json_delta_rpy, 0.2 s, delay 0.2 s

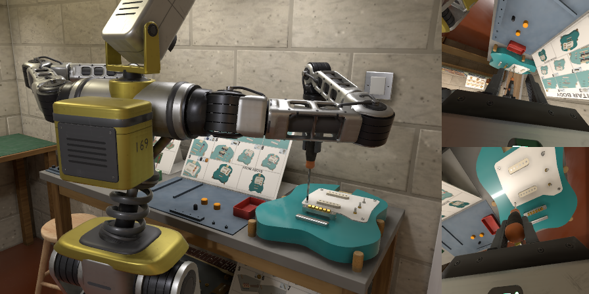R 390 -360 226, 0 0 -100, -43 -91 0, 29. L 359 59 264, 0 -71 -70, 100 0 0, 46. Base. Camera -687 -487 503, 90 34 -26, 36 -93 1

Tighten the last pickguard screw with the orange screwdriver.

{"right": {"position": {"x": 0.7, "y": 0.7, "z": -0.1}, "rotation": {"roll": 0.0, "pitch": 0.0, "yaw": 22.6}, "grip": 0.00}}
